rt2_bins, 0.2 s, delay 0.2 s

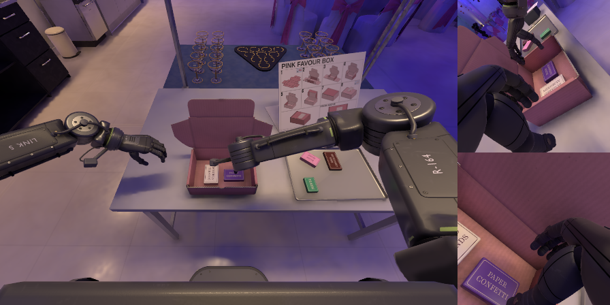R 487 -23 883, 1 0 -100, 100 0 1, 64, tips 13 0 105, 18 76 105, 4 76 106, -10 76 102, -23 75 91. L 454 242 935, 3 -17 -98, -17 97 -18, 44, tips 13 -11 104, 17 -68 105, 4 -68 105, -10 -68 102, -23 -70 92. Base. Head 0 53. Camera 128 2 1414, 60 0 -80, 0 -100 0

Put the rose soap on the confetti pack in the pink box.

0 129 83 128 128 127 102 50 128 128 128 128 128 128 128 128 128 128 128 128 128 128 128 128 128 128 128 128 128 116 128 128 128 128 128 128 128 128 128 128 128 128 128 128 128 128 128 128 128 128
